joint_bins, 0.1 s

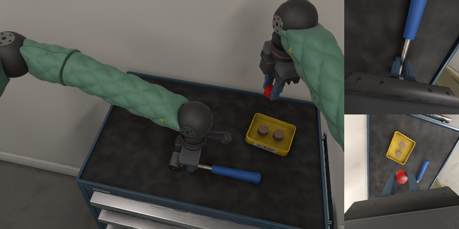R joints 98 58 -83 95 -85 103 -87, 804 -415 221, 1 0 -100, -82 -58 -1, 29. L joints 92 4 -96 97 -89 83 11, 638 -265 15, 0 -1 -100, -99 -15 0, 10. Torso joints 679. Camera 177 -386 817, 59 23 -77, 36 -93 0

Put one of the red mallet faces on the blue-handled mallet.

128 128 128 128 128 128 128 0 128 130 130 131 127 125 127 1 128
